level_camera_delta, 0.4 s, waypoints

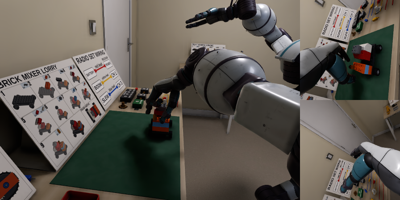R 224 -36 1108, -95 25 -17, -12 22 97, 119, tips 21 -14 152, 30 130 154, 6 130 155. L 33 313 683, -37 90 -24, 63 5 -77, 39, tips 21 -17 153, 21 -99 155, 9 -54 92. Base. Camera 414, 1 35 94, 100 -4 0

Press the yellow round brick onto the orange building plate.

R500500500t500500500i500500500 L520399484500500500501t500500500i500500500m500500500 B500500500
